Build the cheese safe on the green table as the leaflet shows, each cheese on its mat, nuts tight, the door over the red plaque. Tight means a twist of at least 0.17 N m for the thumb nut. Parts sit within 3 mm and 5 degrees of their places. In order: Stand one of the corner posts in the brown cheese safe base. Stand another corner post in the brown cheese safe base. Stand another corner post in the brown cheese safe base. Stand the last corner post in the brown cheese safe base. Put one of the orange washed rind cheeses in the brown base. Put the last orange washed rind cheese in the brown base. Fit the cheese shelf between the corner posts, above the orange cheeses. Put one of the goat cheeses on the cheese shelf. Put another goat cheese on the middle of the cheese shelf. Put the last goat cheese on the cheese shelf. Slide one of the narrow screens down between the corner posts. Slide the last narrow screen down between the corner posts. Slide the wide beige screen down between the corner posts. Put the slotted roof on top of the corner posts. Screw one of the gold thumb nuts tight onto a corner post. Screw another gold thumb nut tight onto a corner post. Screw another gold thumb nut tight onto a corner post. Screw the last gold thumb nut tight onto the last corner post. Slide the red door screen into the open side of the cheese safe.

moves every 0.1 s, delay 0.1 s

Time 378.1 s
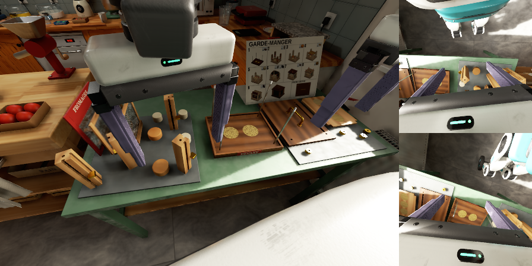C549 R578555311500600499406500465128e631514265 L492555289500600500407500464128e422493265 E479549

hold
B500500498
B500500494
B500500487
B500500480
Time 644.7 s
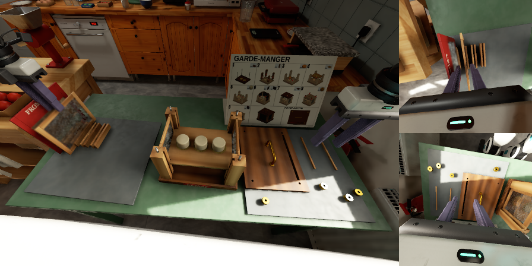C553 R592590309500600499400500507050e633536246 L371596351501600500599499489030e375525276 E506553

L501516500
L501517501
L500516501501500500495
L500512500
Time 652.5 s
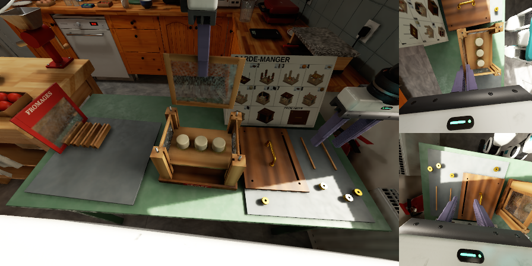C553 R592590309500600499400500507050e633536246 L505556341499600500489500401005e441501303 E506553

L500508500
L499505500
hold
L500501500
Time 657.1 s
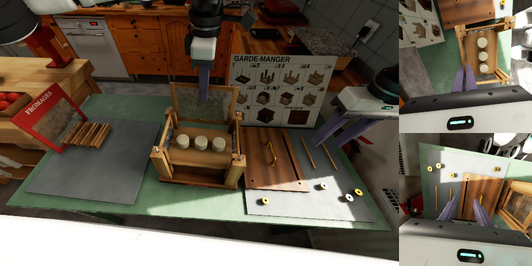C553 R592590309500600499400500507050e633536247 L505576341499600500489500401005e438509307 E506553

L501516500
L500516500
L499516500
L499515500
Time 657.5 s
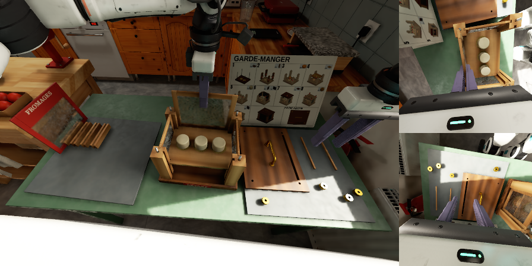C553 R592590309500600499400500507050e633536246 L505584341500600499489499401005e438513308 E506553

L499515500
L500515500
L501515500
L501515500
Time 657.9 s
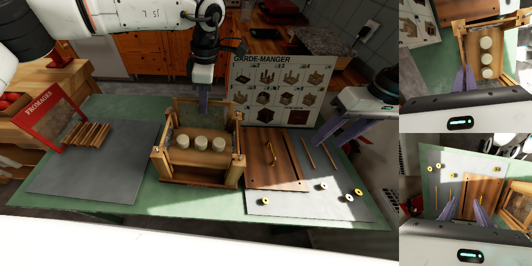C553 R592590309500600499400500507050e633536246 L505590341499600499489499401005e437516309 E506553

L501516500
L501516500
L500516500
L500514500
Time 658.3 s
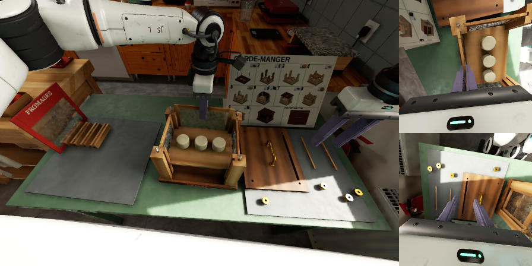C553 R592590309500600499400500507050e633536246 L505598341500600499489499401005e438520310 E506553

L500512500500499500500
L500509500
L501506501
L501504501
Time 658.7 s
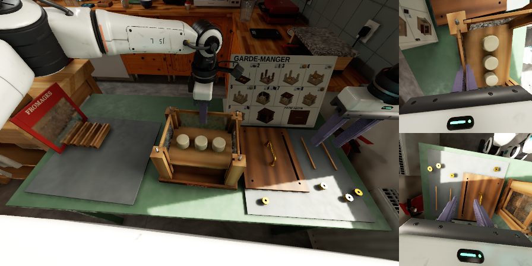C553 R592590309500600499400500507050e633536247 L505602341500600499489499401005e438522310 E506553

L500504501
L500504500
L500503500e501498500
L500502500e502497500
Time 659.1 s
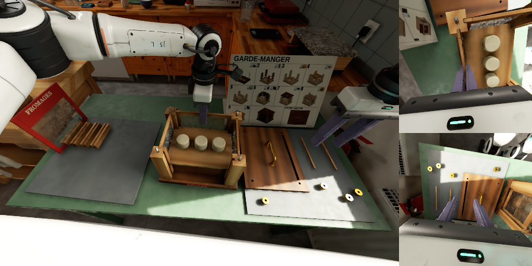C553 R592590309500600499400500507050e633536246 L505604341500600499489499401005e438522310 E506553

hold
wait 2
L500501500500500500514
L500501500500500500513
hold
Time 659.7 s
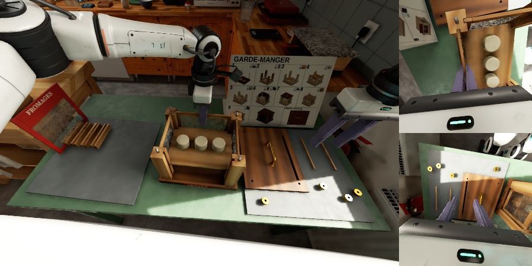C553 R592590309500600499400500507050e633536246 L505604341500600499489499401005e438522310 E506553

hold
hold
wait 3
R499500501500498500500 L501497500
R499500501500496500500 L501492500
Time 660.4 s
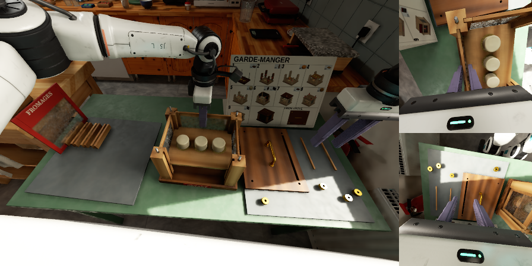C553 R592590309500600499400500506050e633536247 L505604341500600499489499401018e438522310 E506553

R498501501500493500500 L501485500
R498503501500490500500 L500479500
R497504502501486500500 L499474499
R496505503500484500500 L499470500
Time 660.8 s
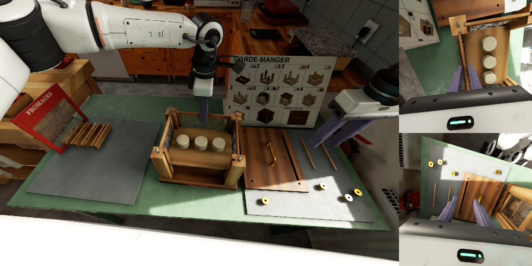C553 R591591310500600500400500490050e633536247 L505595341500600500489500401018e437518309 E506553

R495504503500483500500 L498469500
R496504503500483500500 L494471501500498500500
R496504502500483500500 L483479502500492500500
R496505502500483500500 L471488503500486500505
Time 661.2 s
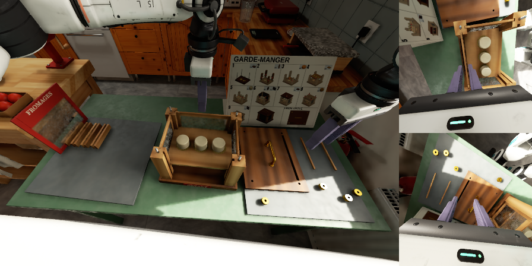C553 R588593311500600499406499465050e632537249 L502583341500600500495500400018e434512308 E506553

R496505503501483500500 L465495504499483500500
R496504503501483500500 L463499504499483501500
R496504503500483500500 L463501503500483501500
R496505503500483499500 L463500503500483500500e472496490
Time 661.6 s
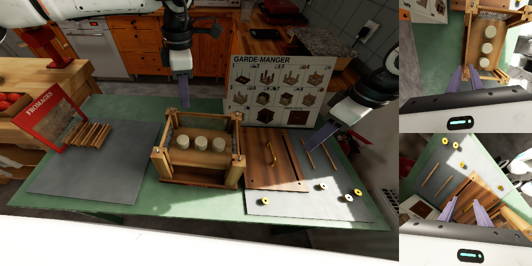C553 R587595312500600500419500442050e631538251 L486582343500600500520500402023e421511305 E506553

R496505502500483499500e498500504 L464499503500483500500
R497504502500483500500 L465499503500483500500
R497504503500483500500 L464500503500483500500
R496505503500483500500 L463501504499483500500
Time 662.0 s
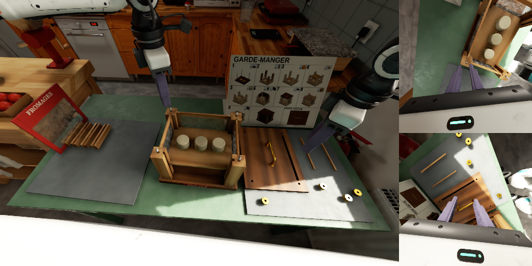C553 R585598313500600500437500422050e630539253 L470582345501600500545500411023e409510300 E506553

R496504504501483500500 L463501505499483501500
R496504503501483500500 L463501505500483501500
R496505503500483500500 L464500504500483500500
R496505503500483500500 L464499503500483500505
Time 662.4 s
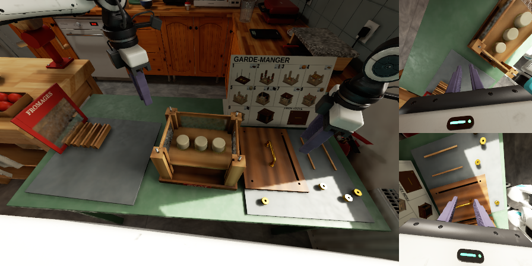C553 R583599314500600500460500409050e629540254 L454582347501600500567499426023e399512295 E506553

R496504503500483500500 L464499503500483501500
R496504502500483500500 L465499503500483501500
R496505502500484500500 L465499503500483500500
R496505503500484500503 L464499504500483500503
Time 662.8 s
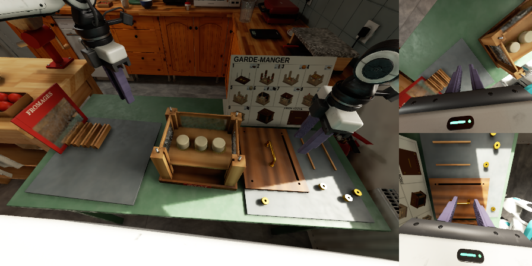C553 R581602315500600500484500401050e628541256 L438582349501600500584499446023e391513289 E506553

R496504503500483500500 L463500504500482500500
R496505503501483500500 L463500503500482500504e488501487
R497506503501483500500e499499503 L463499503500483501500e489500488
R496506502500483500494 L466498503500484501500e491502490
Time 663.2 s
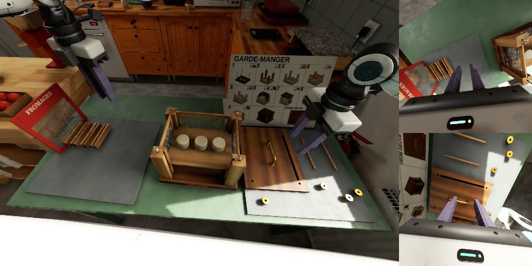C553 R580603317500600501511501401053e627541258 L422581350501600500595499470027e385514284 E506553

R495505503500483500500 L471500503500487500500e493502493
R495507502500483500500 L477500502500489500500
R496506503501483500500 L485499502500492501500
R497506503501483500500 L491500501500496501500
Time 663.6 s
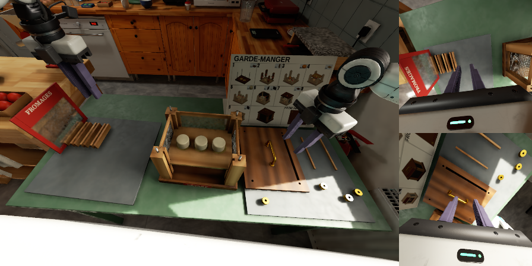C553 R578606318500600501536501407047e626542259 L412580352501600500599499487027e382515281 E506553

R497506503500483500500 L496500501
R496506503500483500500 L498500500500499500500
R495506503500483500500 L500500500
R496506503500483499497
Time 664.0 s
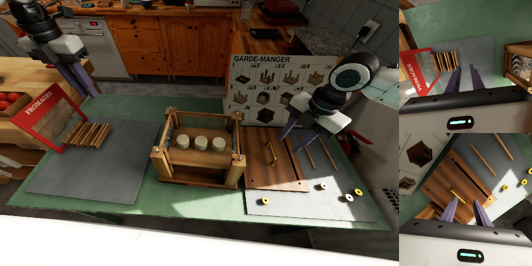C553 R576608319500600501560501420047e625543261 L411580352501600500599499489027e382515281 E506553

R496507503500483499500
R496507502500483500496e498499503
R496506502501483500506
R496505503501483500500
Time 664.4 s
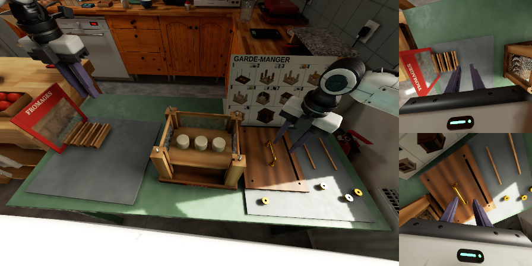C553 R575612320500600501579501438043e624543263 L411581352501600500599499489027e382515281 E506553

R496507502500483500500
R497507503500484500500
R496506504500483500500
R496506504500483500500
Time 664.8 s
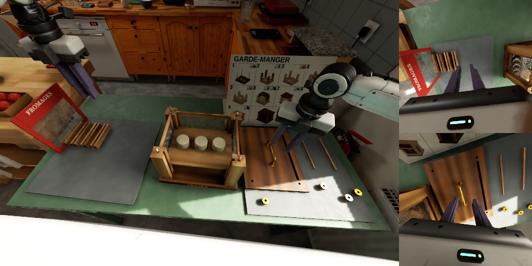C553 R573615321500600501592500461043e622545265 L411581352501600500599499489027e382515281 E506553

R496506503500483500503
R497506502500484500500
R497506502500486500495
R497505502501488500494
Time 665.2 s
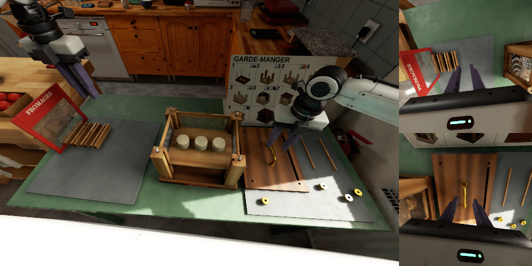C553 R572617322500600501599500484046e621546266 L411581352501600500599499489027e382515281 E506553

R498503501501491500500
R499502501500495500504
hold
R499500500
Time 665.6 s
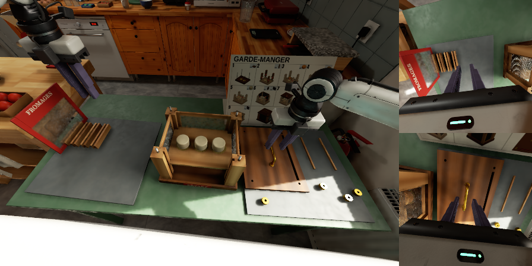C553 R571618323500600501600500493040e621546267 L411581352501600500599499489027e382515281 E506553

hold
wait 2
R500502500
R500505500
R500510500500499500500
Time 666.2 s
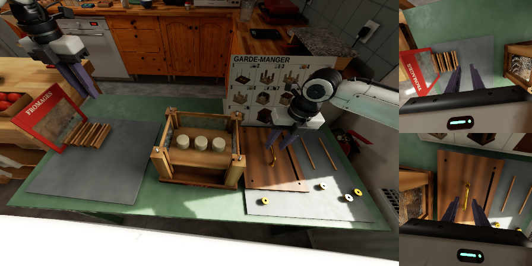C553 R571619323500600502600500493040e621547267 L411581352501600500599499489027e382515281 E506553

R500514500
R500515499
R500515500
R500515500
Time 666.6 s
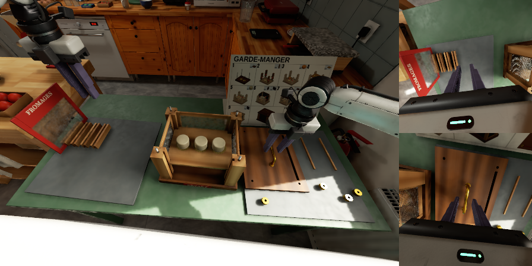C553 R571625323500600501600500493040e620549267 L411581352501600500599499489027e382515281 E506553

R500514499
R500511500e499501501
R500507500
R500503500
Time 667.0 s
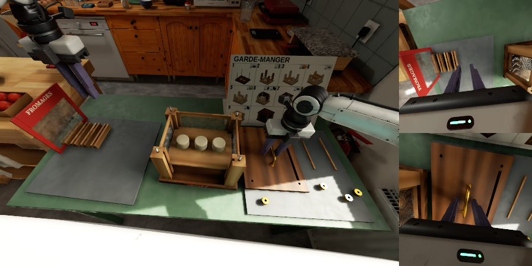C553 R571630323500600501600500494040e620550267 L411581352501600500599499489027e382515281 E506553

hold
hold
R500500500499500500460
hold
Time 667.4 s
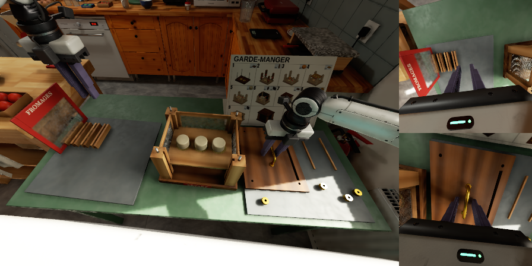C553 R571631323500600501600500494040e620550267 L411581352501600500599499489027e382515281 E506553

hold
hold
hold
hold
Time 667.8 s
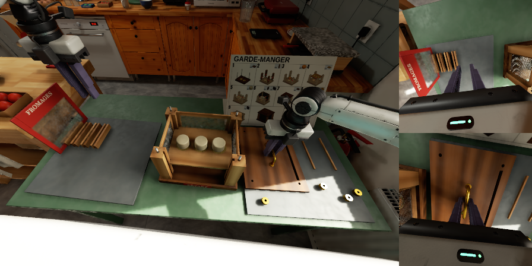C553 R571631323500600501600500493010e619550267 L411581352501600500599499489027e382515281 E506553

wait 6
R499497500
R499495500
R500492500
R500489501
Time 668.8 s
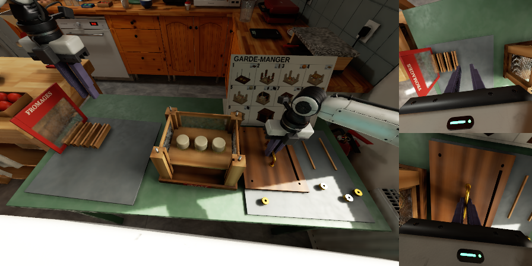C553 R571630322500600500600500494009e619550267 L411581352501600500599499489027e382515281 E506553

R501488501
R501486500
R501485500
R500483500
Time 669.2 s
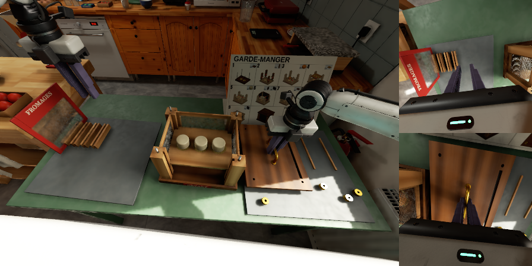C553 R571624322500600501600500493009e620548267 L411581352501600500599499489027e382515281 E506553

R501479499
R502475500
R502472501
R501470500
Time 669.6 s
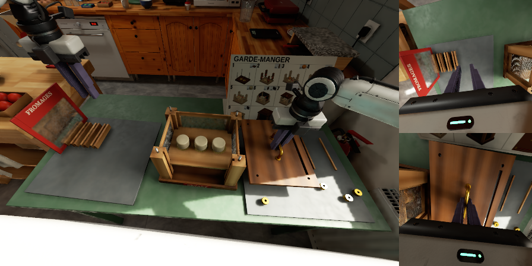C553 R572615323500600501600500494009e621545266 L411581352501600500599499489027e382515281 E506553

R501470500
R501470500
R501470500
R501469500e501486500
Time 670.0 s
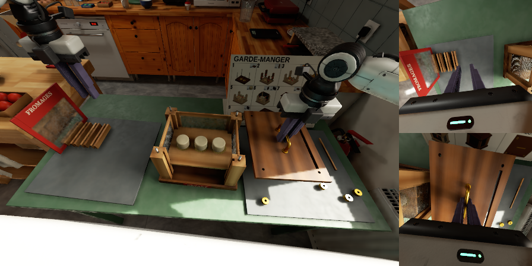C553 R572602322500600501600500494009e622540266 L411581352501600500599499489027e382515281 E506553

R501469500e501485500
R502469500e501487500
R501470499e500489500
R500470499e500489501
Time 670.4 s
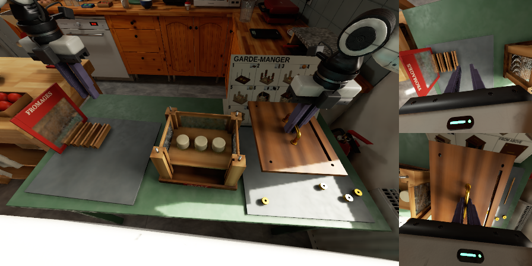C553 R573589322500600501600500493009e622534267 L411581352501600500599499489027e382515281 E506553

R500470500e499488501
R499471500500502500500
R491476499500507500500
R482482499501512500500
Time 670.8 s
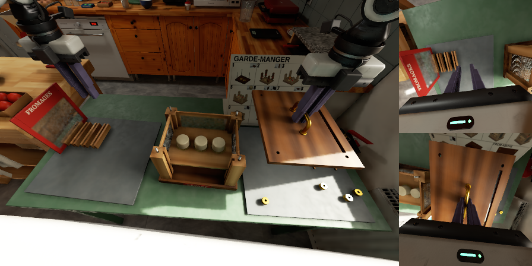C553 R572577322500600501599500488009e620530268 L411580352501600500599499489027e382515281 E506553

R477491498500515500500
R475497499500516500500
R475499500500515501500
R475498499500515501500
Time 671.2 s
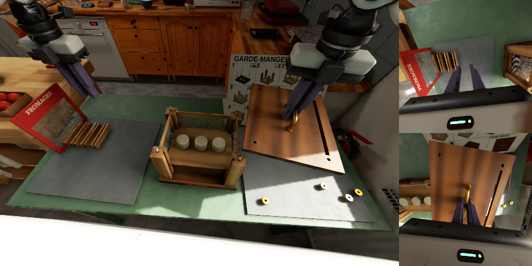C553 R561576322500600501594501465009e615528274 L411581352501600500599499489027e382515281 E506553

R475498498500516500500
R474498498500516500500
R474498499500515500500e487494511
R475498500500515501500e486494511
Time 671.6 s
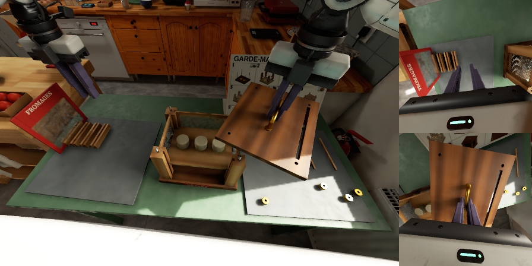C553 R550576321500600501582500443009e609527279 L411581352501600500599499489027e382515281 E506553

R475499500500515501500e485496511
R475499499500516500500
R475498499500516500500
R475498499500515500500
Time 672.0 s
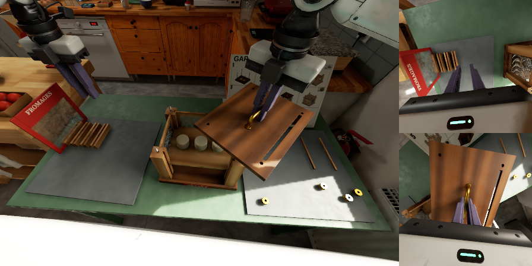C553 R539576321500600501566501424009e602526284 L411581352501600500599499489027e382515281 E506553

R475498499500515500500
R475498500501516500500
R475498499501516501500
R475498499500516501500
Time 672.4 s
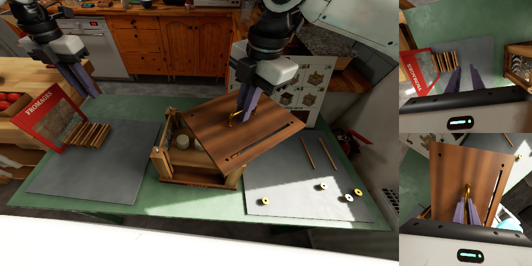C553 R528576321500600501545501411009e594525289 L411581352501600500599499489027e382515281 E506553

R475498499500515501500
R475498500500515500500e479494508
R475498499500516500500e479493507
R474498498500516500500e479495506
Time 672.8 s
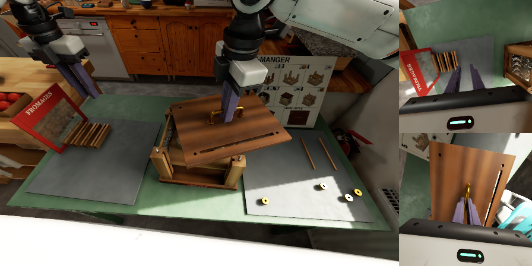C553 R516576321500600501521501402009e585523293 L411581352501600500599499489027e382515281 E506553

R475499499500515500500e479496506
R476498499500514501500e480496505
R479498500501513501500e482497504
R482499500500512500500e484498503
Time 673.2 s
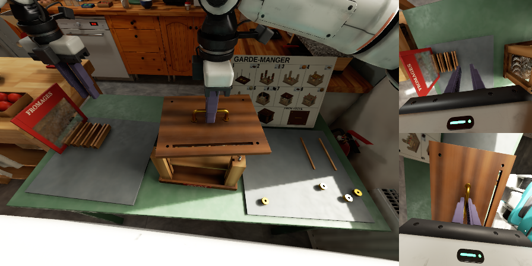C553 R506577321500600501499501400009e576522295 L411581352501600500599499489027e382515281 E506553

R486501499500509500500e487499502
R491504499500505500500e493501501
R496504499500502500500e497502501
R499502499e500501500
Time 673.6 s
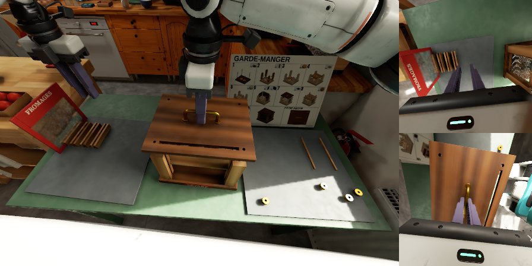C553 R502578321500600500489500401009e572522296 L411581352501600500599499489027e382515281 E506553

Re501500500
hold
R500498500500501500500
hold
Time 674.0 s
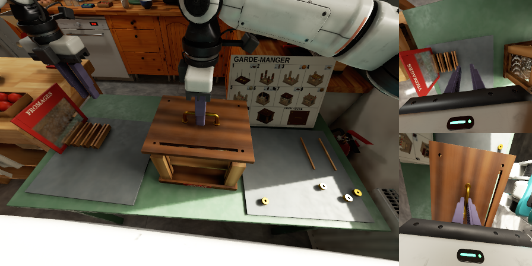C553 R502579321500600500489500401009e573523296 L411581352501600500599499489027e382515281 E506553

hold
hold
R500498499
R500499499
R500500499
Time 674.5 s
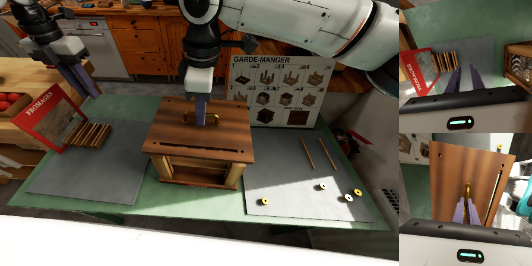C553 R502579321500600500488500401009e573523296 L411581352501600500599499489027e382515281 E506553

R500501499
R500501499
R500501499
R500501499501500500500
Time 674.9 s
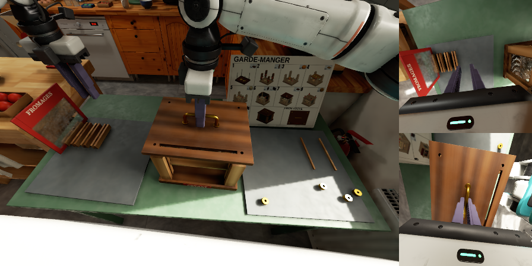C553 R502581321500600500488500401009e573524296 L411581352501600500599499489027e382515281 E506553

R500501499
hold
hold
hold
hold
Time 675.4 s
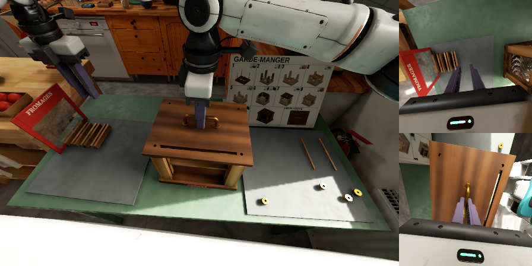C553 R502581320500600501488501401009e573524296 L411581352501600500599499489027e382515281 E506553

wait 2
R500499500
R500500499
R500500499
R500500500
R500500500
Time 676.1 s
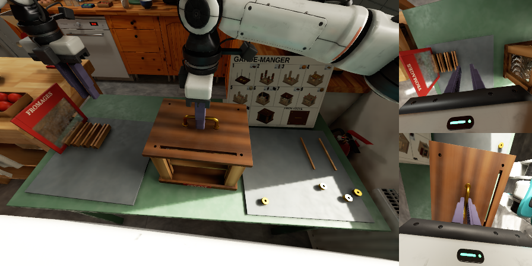C553 R502582320500600501488501401009e573524296 L411581352501600500599499489027e382515281 E506553

R500501500
R500501500
R500500500
R500499500
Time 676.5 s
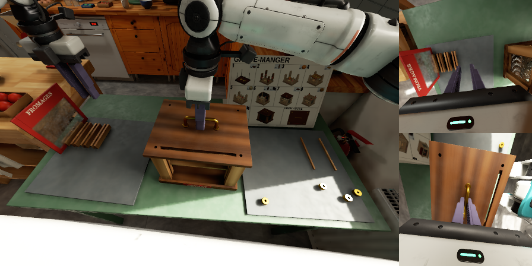C553 R502583320500600501488501401009e573525296 L411581352501600500599499489027e382515281 E506553

R500499500
hold
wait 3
R500499499
R500500499
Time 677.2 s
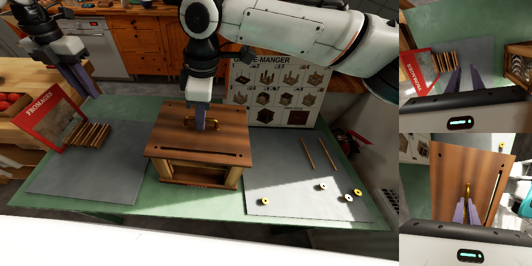C553 R502584320500600501488501401009e573525296 L411581352501600500599499489027e382515281 E506553

R500501500
R500501500
R500502500
R500502499
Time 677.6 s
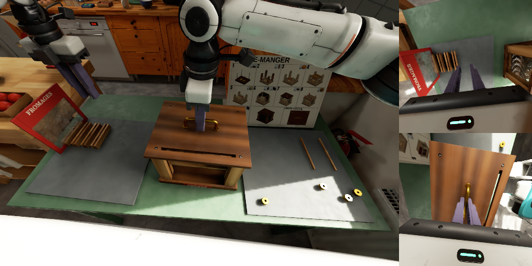C553 R502585321500600501488501401009e573526296 L411581352501600500599499489027e382515281 E506553

R500502500
R500502500500500499500
R500502500
R500502500
